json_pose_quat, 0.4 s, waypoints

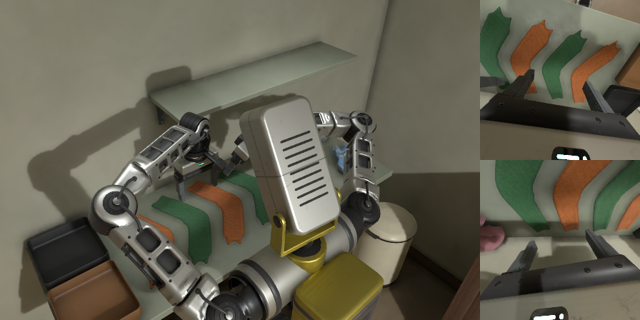R 466 -170 152, 48 14 -86, -27 96 0, 95. L 396 27 201, 4 -1 -100, 5 100 -1, 95. Base. Camera -303 468 917, 61 -52 -60, -65 -76 0
{"right": {"position": [0.466, -0.170, 0.152], "rotation": [0.258, -0.132, 0.956, 0.037], "gripper": 0.095}, "left": {"position": [0.396, 0.027, 0.201], "rotation": [0.023, 0.027, 0.999, -0.006], "gripper": 0.095}, "base": [0.000, 0.000, 0.000]}

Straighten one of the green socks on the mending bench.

{"right": {"position": [0.491, -0.089, 0.134], "rotation": [0.266, -0.147, 0.952, 0.043], "gripper": 0.075}, "left": {"position": [0.377, 0.045, 0.170], "rotation": [0.096, 0.119, 0.988, -0.028], "gripper": 0.076}}
